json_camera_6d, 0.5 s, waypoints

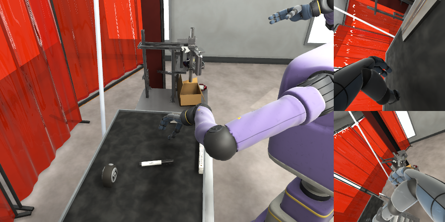R 464 -381 1055, -89 44 -9, -21 -24 95, 83, tips 17 -11 104, 26 92 107, 7 92 107. L 1 92 1097, -54 79 29, 51 58 -63, 49, tips 17 -14 105, 26 -78 107, 7 -78 107. Camera 741, -2 -84 -55
{"right": {"position": [0.464, -0.381, 1.055], "rotation": [-0.401, -0.864, -0.305, -0.211, -0.237, 0.948], "gripper": 0.083, "thumb": [0.017, -0.011, 0.104], "index": [0.026, 0.092, 0.107], "middle": [0.007, 0.092, 0.107]}, "left": {"position": [0.001, 0.092, 1.097], "rotation": [0.670, 0.196, 0.716, 0.506, 0.584, -0.634], "gripper": 0.049, "thumb": [0.017, -0.014, 0.105], "index": [0.026, -0.078, 0.107], "middle": [0.007, -0.078, 0.107]}}

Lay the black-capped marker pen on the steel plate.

{"right": {"position": [0.463, -0.381, 1.055], "rotation": [-0.402, -0.864, -0.305, -0.211, -0.237, 0.948], "gripper": 0.083, "thumb": [0.017, -0.011, 0.104], "index": [0.026, 0.092, 0.107], "middle": [0.007, 0.092, 0.107]}, "left": {"position": [-0.036, 0.171, 1.003], "rotation": [0.785, 0.205, 0.585, 0.312, 0.684, -0.659], "gripper": 0.047, "thumb": [0.017, -0.009, 0.105], "index": [0.026, -0.071, 0.106], "middle": [0.007, -0.071, 0.106]}}
